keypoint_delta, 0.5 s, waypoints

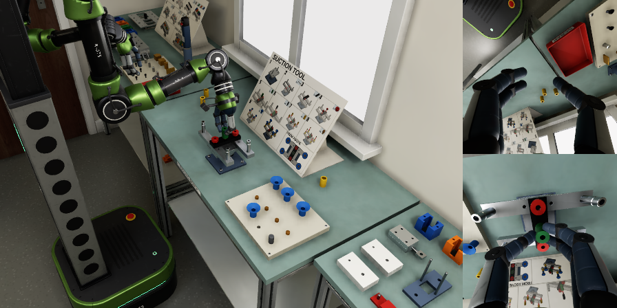R -25 826 1147, -3 100 5, -48 -6 88, 9, tips 0 -12 143, 12 13 145, -12 14 146. L -384 782 1511, 24 96 10, 17 -14 98, 42, tips 0 30 145, 12 -29 146, -12 -29 146. Base. Camera 970, 0 63 78, 100 1 0

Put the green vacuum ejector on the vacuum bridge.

R500501500497500507505501492t500522489i500479490m500474487 L500500500501499504499501496t500500500i500501500m500501500 B500500500
